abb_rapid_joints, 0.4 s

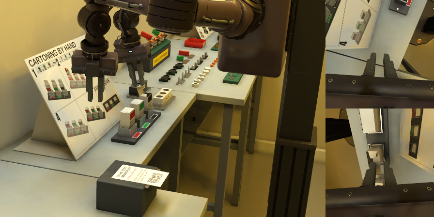R joints 112 20 -122 101 -66 29 78, 417 -80 126, -24 0 -97, 97 0 -24, 16. L joints 120 75 -116 119 -81 14 57, 411 299 185, 4 -17 -98, -97 -23 0, 15. Torso joints 783. Base. Camera -101 1540 612, 24 -92 -32, -96 -27 6
T_ROB_R: MoveAbsJ [112.5,19.8,-122.1,101.2,-65.5,29.4,77.9], vmax, fine, tool0;
T_ROB_R: g_MoveTo 15.8;
T_ROB_L: MoveAbsJ [120.4,74.5,-115.8,118.6,-80.9,14.0,57.0], vmax, fine, tool0;
T_ROB_L: g_MoveTo 15.4;
Set_torso [782.8];
Set_base [0.0,0.0,0.0];

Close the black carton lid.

T_ROB_R: MoveAbsJ [114.4,24.6,-120.3,116.9,-62.9,10.8,88.8], vmax, fine, tool0;
Set_base [0.0,-0.1,0.0];
